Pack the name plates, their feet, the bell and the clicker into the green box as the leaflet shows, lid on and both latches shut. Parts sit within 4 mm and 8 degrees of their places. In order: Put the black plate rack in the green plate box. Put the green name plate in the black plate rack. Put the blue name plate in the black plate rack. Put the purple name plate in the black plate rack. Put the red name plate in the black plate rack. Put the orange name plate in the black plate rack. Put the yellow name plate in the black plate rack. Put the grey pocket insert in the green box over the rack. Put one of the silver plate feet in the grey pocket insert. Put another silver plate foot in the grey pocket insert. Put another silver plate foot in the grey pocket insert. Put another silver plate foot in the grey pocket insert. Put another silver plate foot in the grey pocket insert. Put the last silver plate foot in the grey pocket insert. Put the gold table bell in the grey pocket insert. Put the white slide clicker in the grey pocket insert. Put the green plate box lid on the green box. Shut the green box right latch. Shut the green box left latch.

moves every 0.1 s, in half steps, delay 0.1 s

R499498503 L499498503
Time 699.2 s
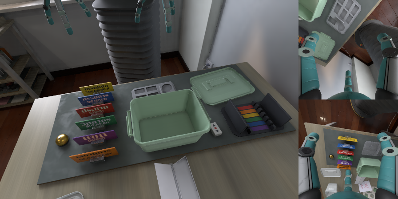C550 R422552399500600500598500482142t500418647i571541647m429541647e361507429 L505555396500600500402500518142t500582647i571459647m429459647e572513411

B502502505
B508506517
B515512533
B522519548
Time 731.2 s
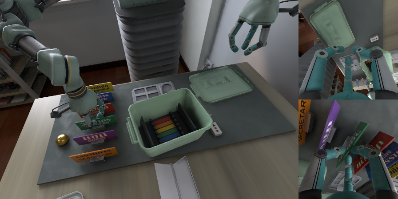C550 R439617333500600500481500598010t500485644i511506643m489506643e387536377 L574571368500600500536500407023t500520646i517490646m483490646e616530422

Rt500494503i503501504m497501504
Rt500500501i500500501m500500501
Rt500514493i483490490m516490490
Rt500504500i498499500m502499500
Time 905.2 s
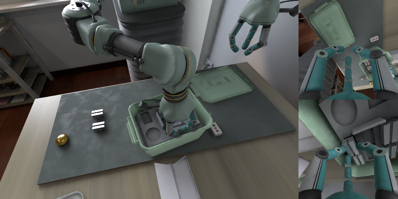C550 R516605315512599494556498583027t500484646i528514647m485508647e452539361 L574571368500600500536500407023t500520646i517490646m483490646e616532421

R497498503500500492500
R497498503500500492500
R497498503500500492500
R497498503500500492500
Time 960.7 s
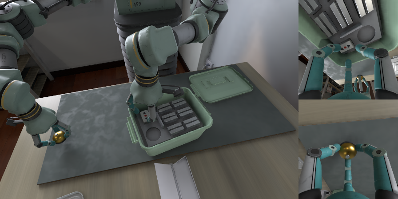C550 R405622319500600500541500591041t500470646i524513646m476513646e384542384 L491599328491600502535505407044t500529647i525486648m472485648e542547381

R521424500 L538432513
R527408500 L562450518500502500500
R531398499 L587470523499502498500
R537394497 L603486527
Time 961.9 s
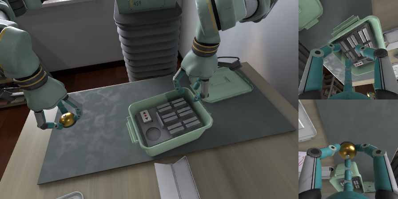C550 R433590317500600499541501591041t500470646i524513646m476513646e394524378 L530588338495600501533503406043t500528647i526485647m474485647e580541387

R625494499 L606496532499502496500
R623496500t500514495i485489493m516490493 L606496532499502496500
R623496500497498499500 L606496532499502496500
R624494501 L604496531499502496500
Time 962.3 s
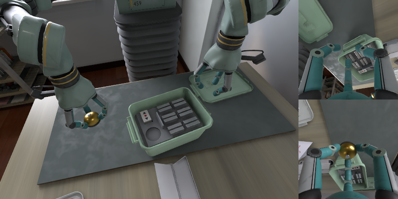C550 R452589317499600499541501591041t500470646i524513646m476513646e406524373 L547588343497600500532501405043t500528647i526485647m474485647e594540394

R623492500 L602500531499502496500
R621492498 L602506531501504496500
R618494497498500501500 L600518534
R618496495 L597532535
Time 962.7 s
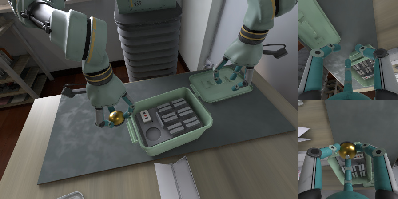C550 R472589317500600498540502592041t500470646i524513646m476513646e420524369 L564589348499600500530500405043t500528647i526485647m474485647e605539403

R615498498 L587548536499500498500e550538554
R611500499 L576562537
R590510501 L567574534
R564526497 L560578532
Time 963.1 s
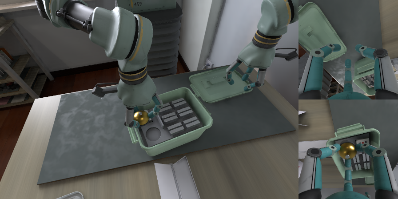C550 R490589316499600498540502592041t500470646i524513646m476513646e438525367 L578597353499600500530500405043t500528647i526485647m474485647e614543412

R534542496 L553576530
R513552496 L541570525
R503552497 L527564519
R500544500 L515558514
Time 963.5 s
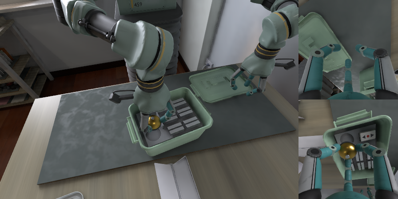C550 R497595315499600498540502592041t500470646i524513646m476513646e447530367 L586609358499600500530500405043t500528647i526485647m474485647e619550420

R498534501 L507554508
R496528501 L501550504
R496524501 L499544503
R497524503 L496534501
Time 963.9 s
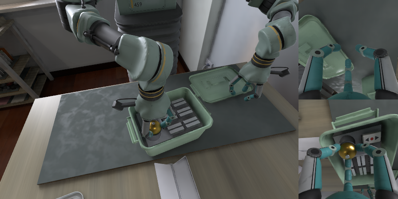C550 R497601315499600498540502592041t500470646i524513646m476513646e448534367 L588618359500600500530500405043t500528647i526485647m474485647e619555422

R497518503 L496520501
hold
L499502503
hold
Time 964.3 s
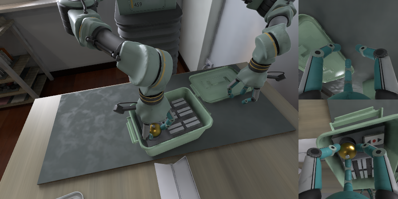C550 R497605315499600498540502592041t500470646i524513646m476513646e448536367 L587622359500600500530500405043t500528647i526485647m474485647e619557422

R497498505
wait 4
R495496504 L496496501
R493498504 L494496500
hold
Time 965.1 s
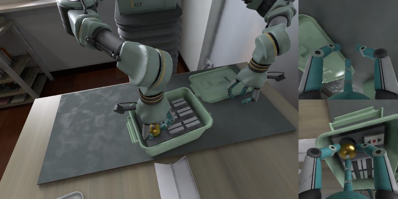C550 R497605315499600498540502592041t500470646i524513646m476513646e448536367 L587622359500600500530500405043t500528647i526485647m474485647e619557422

hold
hold
R497496505
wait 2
R497500503
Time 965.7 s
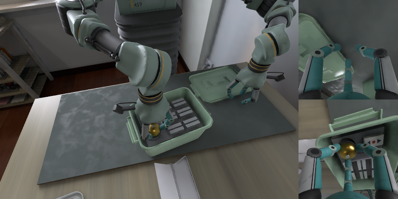C550 R496605315499600498540502592041t500470646i524513646m476513646e448536367 L587622358500600500530500405043t500528647i526485647m474485647e618558422

R496504501
R496508501
R496510501
R497512503
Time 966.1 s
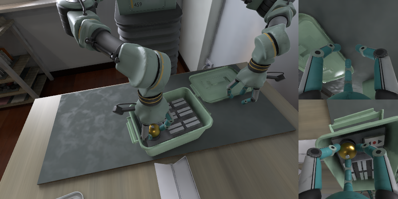C550 R496606315499600498540502592041t500470646i524513646m476513646e448537367 L587622358500600500530500405043t500528647i526485647m474485647e618558422

R497510503
R497508505
R497508505
R497506505
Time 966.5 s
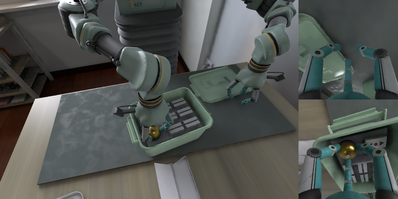C550 R496608315499600498540502592041t500470646i524513646m476513646e448538367 L587622358500600500530500405043t500528647i526485647m474485647e618558422

R497506503
R499504503
hold
hold
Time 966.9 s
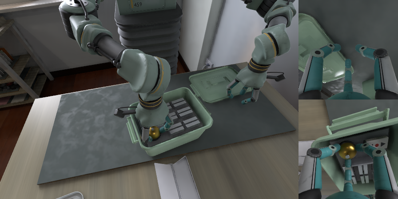C550 R496609315499600498540502592041t500470646i524513646m476513646e448539367 L587622358500600500530500405043t500528647i526485647m474485647e618558422

hold
Rt500513496i487490494m513491495
Rt500505498i495496498m505496498
Rt500499500i501500500m499500500
Rt500498500i502501500m499501500
Rm499501500
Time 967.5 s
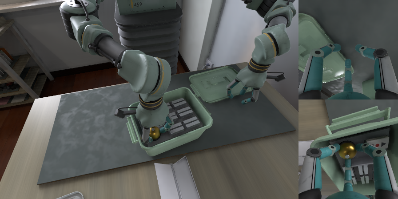C550 R496610315499600498540502592042t500468646i525513646m475513646e448539367 L587622358500600500530500405043t500528647i526485647m474485647e618558422

hold
hold
hold
R495490504
R495480506
